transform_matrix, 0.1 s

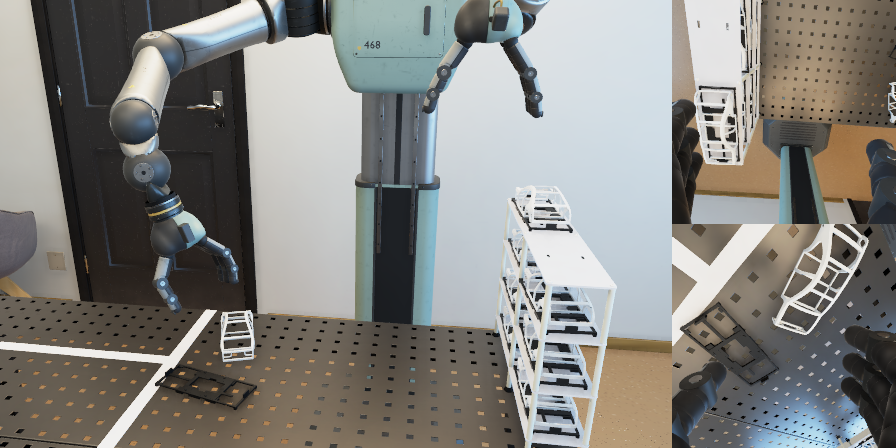R 562 -322 143, -3 32 -95, -75 62 23, 92, tips 0 -55 145, 23 54 147, 0 54 147, -23 54 147. L 586 143 484, 0 0 -100, 0 -100 0, 126, tips 0 76 145, 23 -74 147, 0 -74 147, -23 -74 147. Camera 1452 57 594, -93 -14 -33, -15 99 0
right matrix: -0.659 -0.751 -0.026 0.562 -0.718 0.619 0.320 -0.322 -0.224 0.229 -0.947 0.143; gripper: 0.092; thumb: 0.000 -0.055 0.145; index: 0.023 0.054 0.147; middle: 0.000 0.054 0.147; ring: -0.023 0.054 0.147
left matrix: 1.000 -0.001 -0.002 0.586 -0.001 -1.000 0.002 0.143 -0.002 -0.002 -1.000 0.484; gripper: 0.126; thumb: 0.000 0.076 0.145; index: 0.023 -0.074 0.147; middle: 0.000 -0.074 0.147; ring: -0.023 -0.074 0.147

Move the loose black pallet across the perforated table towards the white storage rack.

right matrix: -0.523 -0.851 -0.035 0.582 -0.837 0.506 0.209 -0.316 -0.160 0.139 -0.977 0.140; thumb: 0.000 -0.056 0.145; index: 0.023 0.055 0.147; middle: 0.000 0.055 0.147; ring: -0.023 0.055 0.147
left matrix: 1.000 -0.001 -0.002 0.586 -0.001 -1.000 0.001 0.143 -0.002 -0.001 -1.000 0.484
